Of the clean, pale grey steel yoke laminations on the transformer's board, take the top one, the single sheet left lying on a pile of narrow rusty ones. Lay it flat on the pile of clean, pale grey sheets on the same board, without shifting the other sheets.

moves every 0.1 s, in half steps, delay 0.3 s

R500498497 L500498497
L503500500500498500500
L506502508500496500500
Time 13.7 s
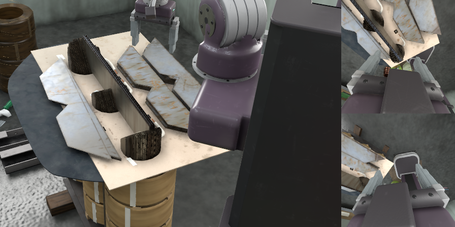C538 R585667522500600500596500472094e602556482 L497659524500600500596500472094e512540494

L510504518500492500500
L515508529500488500500
L520514540500484500500
L524518549501480502500
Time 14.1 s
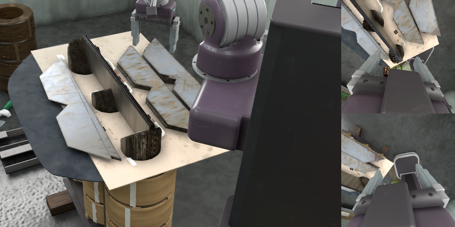C538 R585667522500600500596500472094e602556482 L498660526500600500597500474094e512541495

L528520558503476500500
L530520564503472500500
L532520570502470499500
L533522572502470499500
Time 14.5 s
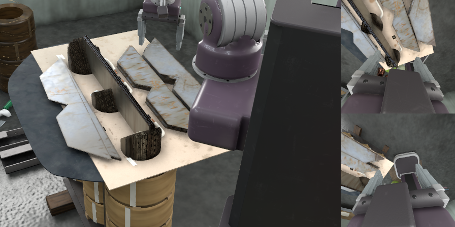C538 R585667522500600500596500472094e602556482 L502663535499600499599500487094e515545501

L534522574502470499500
L533524575503470500500
L530524572503470500500
L531524569503470500500
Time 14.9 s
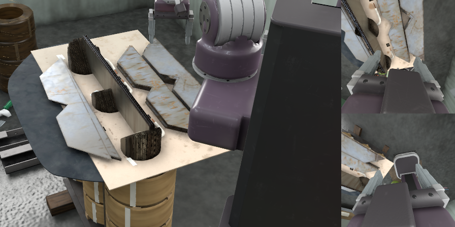C538 R585667522500600500596500472094e602556481 L509669551500600499600500509094e519554509

L530522564502472499500
L528518558502474499500
L525514551503478500500
L521512541503482500500
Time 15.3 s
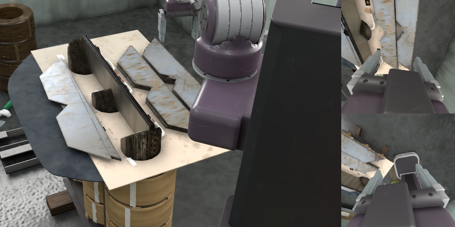C538 R585667522500600500596500472094e602556481 L516674566500600499595501531094e523565518

L516508530503488500500
L510504522503490500500
L505502511
hold
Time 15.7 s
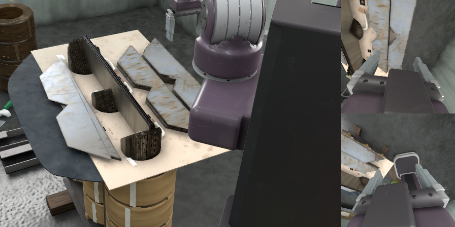C538 R585667522500600500596500472094e602556481 L521678577500600499589501545094e527575522

hold
hold
hold
hold
L502496496
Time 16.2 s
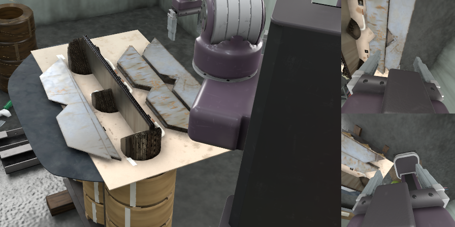C538 R585667522500600500596500472094e602556481 L521678579499600500588500548094e528579524

L502494496
hold
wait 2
R503504498 L502502499
R503516498e501520502 L503516498e500522503
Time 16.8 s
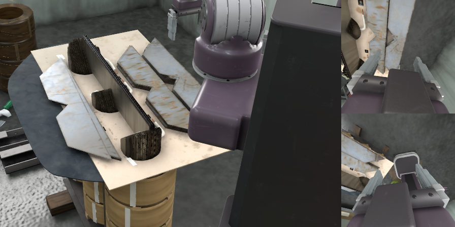C538 R585667522500600500596500472094e602556481 L522678579499600500588500548094e528578523

R502532499e501536502 L502532496e500538503
R500546497e500548503 L502546496e500552503
R500550497e498550504 L499550498e500554503
R500544497e500546503 L500544497e500550503
R500538500e501542502 L500538497e498544501
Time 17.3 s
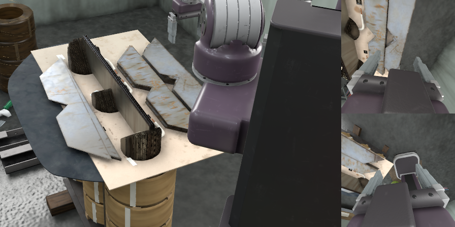C538 R586671522500600500596500472094e602560482 L522682579500600500588500548094e528582524

R500538497e501542502 L502536496e500544500
R500536497e500540500 L502536496e500544500
R502526499e502534496 L502524499e500536500
R502512499 L502510499
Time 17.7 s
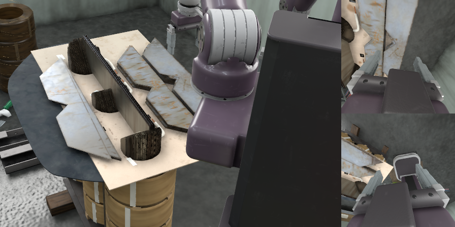C538 R585682522500600500596500472094e601569482 L522692579499600500588500548094e528592524

hold
hold
hold
hold
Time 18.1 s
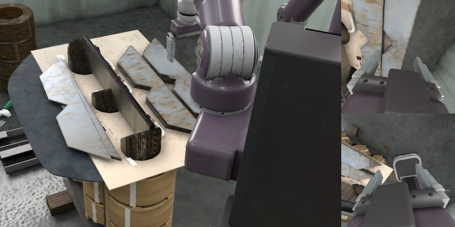C538 R585687522500600500596500472094e602576481 L522698579499600500588500548094e528598523

L500506497500500500492
L500514497
L500524497
L500532500
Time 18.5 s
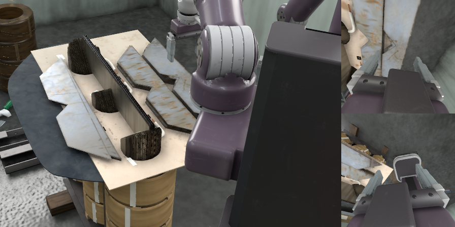C538 R585687522500600500596500472094e602576482 L522698579499600500588500548094e528598524

L500540500
L499542498
L500542500
L500540500
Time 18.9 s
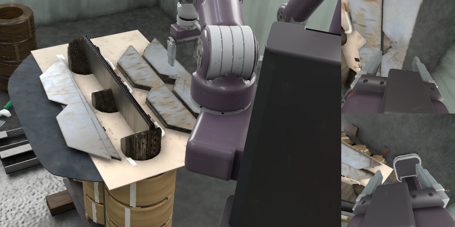C538 R585687522500600500596500472094e602576482 L522703579500600500588500548086e527603524

L500530500
L499518498
hold
hold
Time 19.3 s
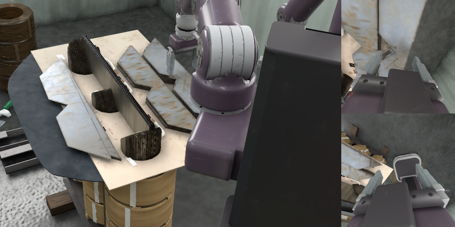C538 R585687522500600500596500472094e602576482 L521713579500600500588501548086e527612525

hold
L502500499
L502504499
L500506497
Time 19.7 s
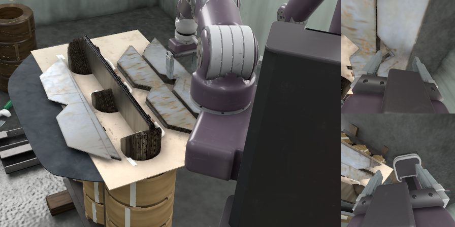C538 R585687522500600500596500472094e602576482 L521715580500600500588500548086e527614525

L502506496
L502506496
L500506497
L500506497
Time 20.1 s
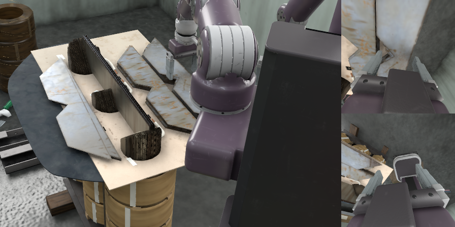C538 R585687522500600500596500472094e602576482 L521716580500600500588500548086e527615526

L500508497
L500506497
hold
hold
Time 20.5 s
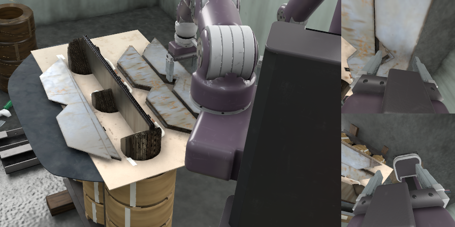C538 R585687522500600500596500472094e602576482 L521718579500600500588500548086e527617525

hold
L500502497
L499506496
L497504495
L497500495
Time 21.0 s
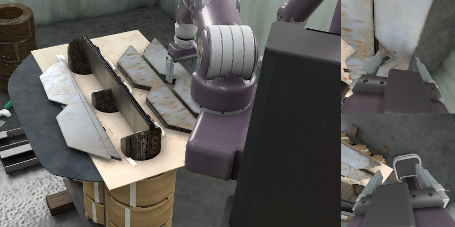C538 R585687522500600500596500472094e602576482 L521719579500600500588500548086e527618525

L497498495
hold
hold
hold
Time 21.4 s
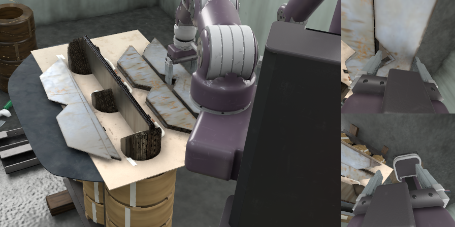C538 R585687522500600500596500472094e602576482 L520721579500600500588500548086e527619525

L498498497500500500488
L495498493
L493496493
L494496495
hold
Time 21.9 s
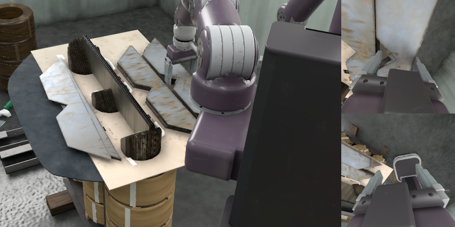C538 R585687522500600500596500472094e602576482 L520721579500600500588500548080e526619525

hold
hold
L502496499500500500493
hold
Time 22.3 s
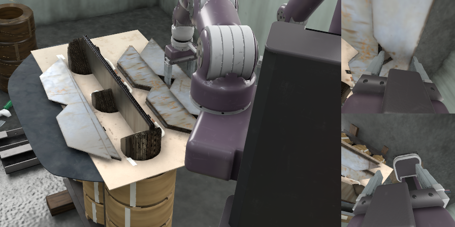C538 R585687522500600500596500472094e602576482 L518721578500600500588500548074e525618525

hold
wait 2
L500498497500500500493
hold
L500498497500500500493
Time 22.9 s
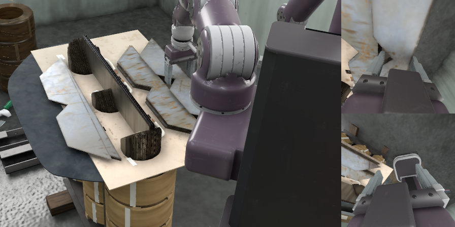C538 R585687522500600500596500472094e602576482 L519721578500600500588500548067e525618525

hold
hold
hold
hold
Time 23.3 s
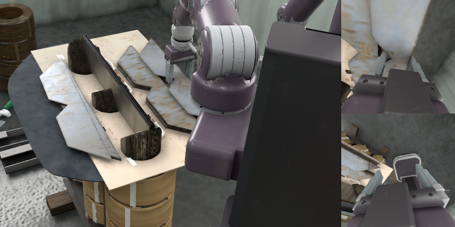C538 R585687522500600500596500472094e602576482 L518721578500600500588500548063e525618525

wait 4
L503494498
L503492498
L502488499
L500482500
L502478499
L502478496
L502478496
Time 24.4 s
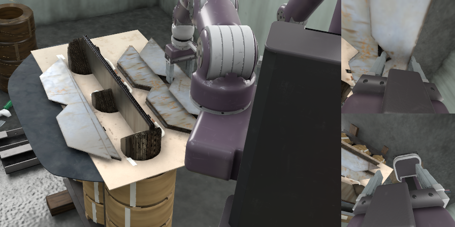C538 R585687522500600500596500472094e602576482 L519720578500600500588500548063e526618525

L500480497
L502484499
L500488497
hold
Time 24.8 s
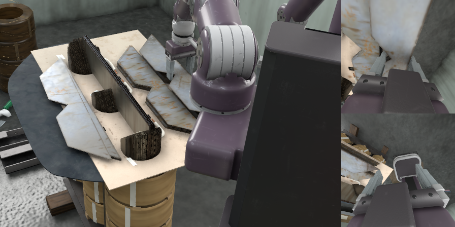C538 R585687522500600500596500472094e602576482 L519716578500600500588500548063e526614525

hold
hold
L502492499
L500488497
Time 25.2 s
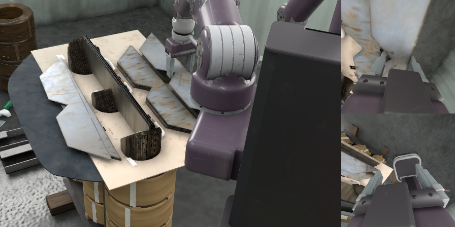C538 R585687522500600500596500472094e602576482 L519715578500600500588500548063e526612525

L502482496
L502478496
L502470496
L500464497
L498460497
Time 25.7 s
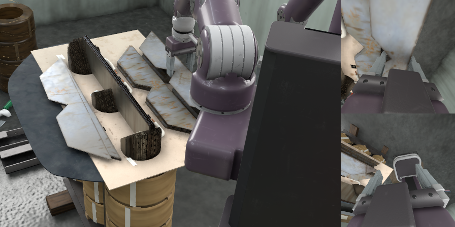C538 R585687522500600500596500472094e602576482 L519713578500600500588500548063e526611525

L495456496
L490452492
L485448489
L480448485500502500500
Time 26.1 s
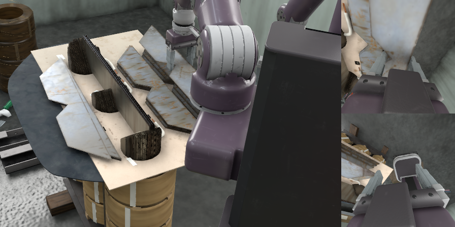C538 R585687522500600500596500472094e602576482 L518706578500600500588500548063e526605524

L471450483
L462454480
L456456479
L448464475
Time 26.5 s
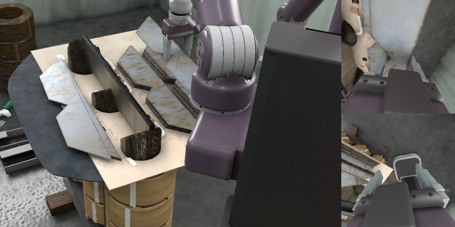C538 R585687522500600500596500472094e602576482 L515696576500600500588500547063e524596522

L443470471
L438476467498502501500
L436480467
L436484464
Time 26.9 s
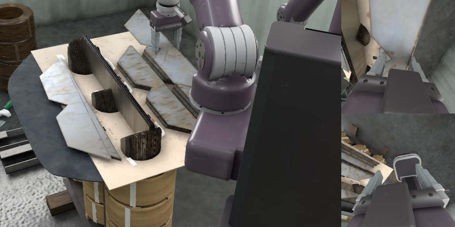C538 R585687522500600500596500472094e602576482 L504688572500600500588500547063e518588519

L435486462
L432490462501500502500
L432492465
L432494465
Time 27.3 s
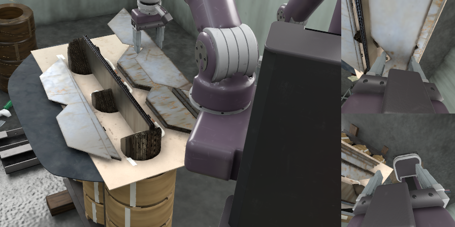C538 R585687522500600500596500472094e602576482 L490685565500600500589500546063e511584515

L430494466498500501500
L430496466
L430496466
L432496465501502502500
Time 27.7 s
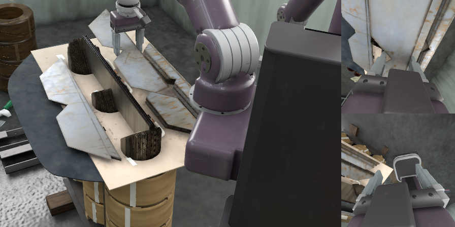C538 R585687522500600500596500472094e602576482 L475684558500600500589500546063e502583510

L434498465
L437502466
L439504469
L443506471
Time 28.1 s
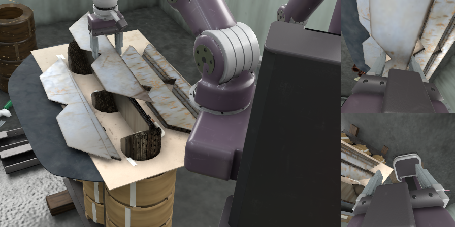C538 R585687522500600500596500472094e602576482 L460685551500600500590500544063e494585506

L443510471
L449516472
L457522474501500502500
L469530480501502502500
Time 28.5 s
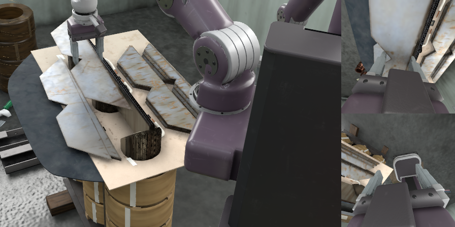C538 R585687522500600500596500472094e602576482 L447687545500600500590500544063e486589503

L480536485
L489540491
L492538496
L497534495
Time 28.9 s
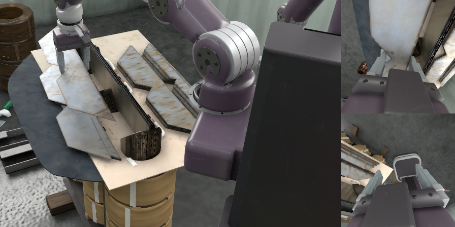C538 R585687522500600500596500472094e602576482 L438693540500600500590500543063e480596500

L499528496
L500522497
L500514497
L500510497
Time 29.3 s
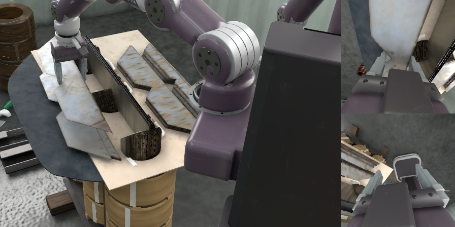C538 R585687522500600500596500472094e602576482 L436702540500600500590500543063e478604500

L500504497
hold
hold
hold
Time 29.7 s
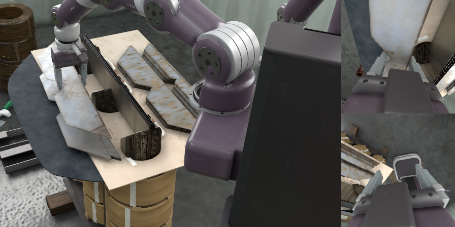C538 R585687522500600500596500472094e602576482 L436706540500600500590500543063e478608500

L503500498
L503504498
L500512497
L500518497
L500522497
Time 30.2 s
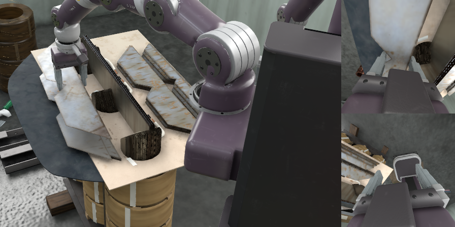C538 R585687522500600500596500472094e602576482 L436706540500600500590500543063e478608501

L500526497
L499526498
L499526498
L500524497
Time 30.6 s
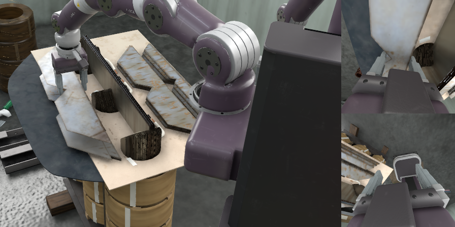C538 R585687522500600500596500472094e602576482 L436711539500600500590500543063e478613501

L502522496
L502514496
L500508497
hold
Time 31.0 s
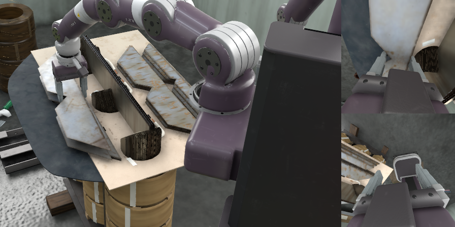C538 R585687522500600500596500472094e602576482 L436718540500600500590500543063e477620501

L500496497500502500500
hold
hold
L503496498
